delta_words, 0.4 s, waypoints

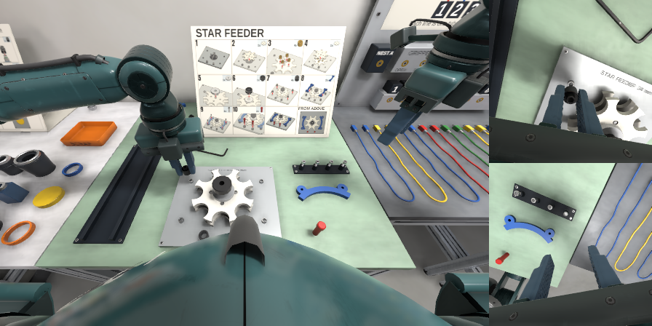R 289 211 265, -1 100 1, 82 0 58, 49. L -136 310 255, 0 100 0, 99 0 17, 18. Base. Head 0 49. Camera 372, 0 75 66, 100 0 0

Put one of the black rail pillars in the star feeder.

R right 0 L right 1 down 10 near 1 tipaway 0 close 9 B500500500 E499500
